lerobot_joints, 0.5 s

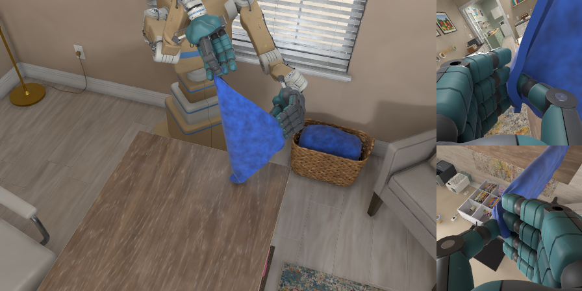R joints 99 33 65 31 -116 -128, 727 -233 1303, 66 10 -74, -63 61 -47, 0, tips 0 -26 177, 43 0 182, 14 0 182, -14 0 182, -43 0 182. L joints 67 7 58 64 -38 22, 872 -56 1090, 70 -71 0, -64 -64 -42, 0, tips 0 18 181, 43 -7 184, 14 -7 184, -14 -7 184, -43 -7 184. Torso joints 367. Camera 1728 -751 2145, -61 31 -73, 45 89 0
{"right_j1.pos": 98.9, "right_j2.pos": 33.2, "right_j3.pos": 64.8, "right_j4.pos": 30.6, "right_j5.pos": -116.4, "right_j6.pos": -127.9, "right_grip.pos": 0, "right_thumb_x.pos": 0.0, "right_thumb_y.pos": -25.6, "right_thumb_z.pos": 177.2, "right_index_x.pos": 42.7, "right_index_y.pos": 0.0, "right_index_z.pos": 182.2, "right_middle_x.pos": 14.2, "right_middle_y.pos": 0.1, "right_middle_z.pos": 182.3, "right_ring_x.pos": -14.2, "right_ring_y.pos": 0.0, "right_ring_z.pos": 182.2, "right_little_x.pos": -42.7, "right_little_y.pos": 0.0, "right_little_z.pos": 182.2, "left_j1.pos": 66.8, "left_j2.pos": 7.4, "left_j3.pos": 58.2, "left_j4.pos": 64.1, "left_j5.pos": -38.4, "left_j6.pos": 21.7, "left_grip.pos": 0, "left_thumb_x.pos": 0.0, "left_thumb_y.pos": 17.8, "left_thumb_z.pos": 180.6, "left_index_x.pos": 42.7, "left_index_y.pos": -7.3, "left_index_z.pos": 183.7, "left_middle_x.pos": 14.2, "left_middle_y.pos": -7.3, "left_middle_z.pos": 183.7, "left_ring_x.pos": -14.2, "left_ring_y.pos": -7.3, "left_ring_z.pos": 183.7, "left_little_x.pos": -42.7, "left_little_y.pos": -7.2, "left_little_z.pos": 183.7, "t1.pos": 367.0}

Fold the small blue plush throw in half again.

{"right_j1.pos": 99.0, "right_j2.pos": 33.2, "right_j3.pos": 64.9, "right_j4.pos": 30.3, "right_j5.pos": -116.5, "right_j6.pos": -127.8, "right_grip.pos": 0, "right_thumb_x.pos": 0.0, "right_thumb_y.pos": -10.2, "right_thumb_z.pos": 171.7, "right_index_x.pos": 42.7, "right_index_y.pos": -6.7, "right_index_z.pos": 178.7, "right_middle_x.pos": 14.2, "right_middle_y.pos": -6.4, "right_middle_z.pos": 178.6, "right_ring_x.pos": -14.2, "right_ring_y.pos": -6.7, "right_ring_z.pos": 178.7, "right_little_x.pos": -42.7, "right_little_y.pos": -6.7, "right_little_z.pos": 178.7, "left_j1.pos": 65.4, "left_j2.pos": 9.3, "left_j3.pos": 56.2, "left_j4.pos": 76.4, "left_j5.pos": -40.2, "left_j6.pos": 7.5, "left_grip.pos": 0, "left_thumb_x.pos": 0.0, "left_thumb_y.pos": 3.4, "left_thumb_z.pos": 175.1, "left_index_x.pos": 42.7, "left_index_y.pos": -0.8, "left_index_z.pos": 180.7, "left_middle_x.pos": 14.2, "left_middle_y.pos": -1.4, "left_middle_z.pos": 181.3, "left_ring_x.pos": -14.2, "left_ring_y.pos": -0.8, "left_ring_z.pos": 180.7, "left_little_x.pos": -42.7, "left_little_y.pos": -1.8, "left_little_z.pos": 181.2, "t1.pos": 367.0}
